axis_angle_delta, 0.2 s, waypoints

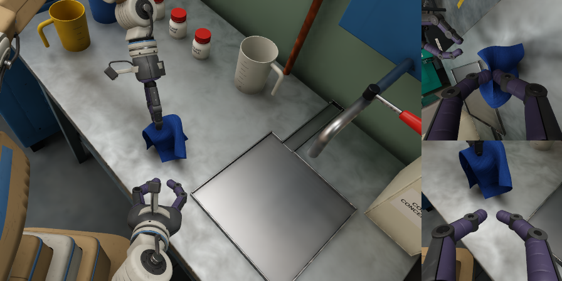R 359 179 873, 1 84 -53, 100 -1 0, 12, tips 0 -15 146, 0 14 147. L 330 313 895, 26 -66 -71, -26 65 -71, 0, tips 0 8 144, 0 -6 145. Camera 402 -98 1490, 7 54 -84, 99 5 12

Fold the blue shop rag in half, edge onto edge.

right position: -0.3 2.2 -0.9; rotation: 0.69 0.71 -0.14 0.5; thumb: 0.0 0.0 0.0; index: 0.0 0.0 0.0
left position: -0.7 1.6 -1.6; rotation: 0.89 0.44 0.07 0.5; thumb: 0.0 -2.8 -1.8; index: 0.0 3.9 -2.9
